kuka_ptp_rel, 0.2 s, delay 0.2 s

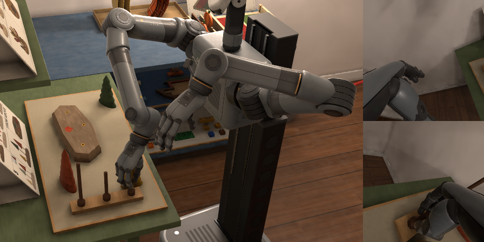R joints 108 31 -106 103 -118 46 -93, 460 106 82, -1 1 -100, 89 45 0, 12, tips 17 31 123, 25 60 124, 6 60 124, -13 40 67. L joints 67 130 -29 140 109 -75 58, 416 315 417, 0 0 -100, -96 -27 0, 96, tips 17 13 122, 29 -106 123, 6 -107 125, -18 -107 121. Torso joints 627. Camera 964 1304 1297, -40 -70 -59, -89 46 5

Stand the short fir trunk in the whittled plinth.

R: GRIP(1.1)
R: SET_thumb({thumb_x 0.0, thumb_y 1.5, thumb_z 0.0})
R: SET_index({index_x -0.2, index_y -2.7, index_z 0.1})
R: SET_middle({middle_x 0.0, middle_y -2.3, middle_z 0.1})
L: PTP_REL {A1 -0.02, A2 -0.06, A3 0.06, A4 0.00, A5 -0.02, A6 -0.05, A7 0.05}
